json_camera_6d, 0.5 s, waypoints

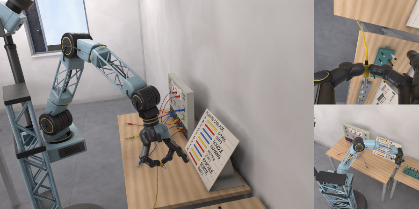R 16 237 1024, 21 93 29, 92 -29 26, 6, tips 0 -16 158, 30 96 176, 0 13 161, -30 96 176. Base. Camera 888, -7 -93 -37
{"arm": {"position": [0.016, 0.237, 1.024], "rotation": [-0.325, -0.212, 0.922, 0.922, -0.287, 0.259], "gripper": 0.006, "thumb": [0.000, -0.016, 0.158], "index": [0.030, 0.096, 0.176], "middle": [0.000, 0.013, 0.161], "ring": [-0.030, 0.096, 0.176]}, "base": [0.000, 0.000, 0.000]}

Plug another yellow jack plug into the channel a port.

{"arm": {"position": [0.016, 0.237, 1.024], "rotation": [-0.325, -0.212, 0.922, 0.922, -0.287, 0.259], "gripper": 0.000, "thumb": [0.000, -0.002, 0.150], "index": [0.030, 0.095, 0.176], "middle": [0.000, -0.007, 0.148], "ring": [-0.030, 0.096, 0.176]}, "base": [0.000, 0.000, 0.000]}
